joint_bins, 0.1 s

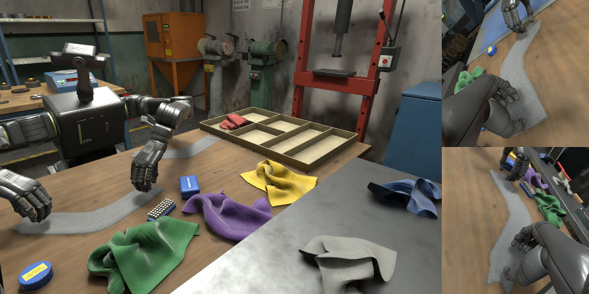R joints 125 75 -89 100 108 -67 -19, 557 -335 834, 3 2 -100, 72 69 4, 41, tips 15 19 124, 21 75 126, 4 75 125, -12 75 122, -28 77 109. L joints 118 12 -83 60 112 -67 -33, 651 -51 834, 0 -3 -100, -19 98 -3, 36, tips 15 -21 124, 21 -72 125, 4 -73 125, -12 -73 122, -28 -75 109. Torso joints 77. Base. Camera 1303 -380 1272, -64 65 -42, 72 70 -2

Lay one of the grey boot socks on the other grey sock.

128 128 128 129 128 128 129 108 128 128 128 128 128 128 128 128 128 128 128 128 128 128 128 128 128 128 128 128 128 128 96 128 128 128 128 128 128 128 128 128 128 128 128 128 128 128 128 128 128 128
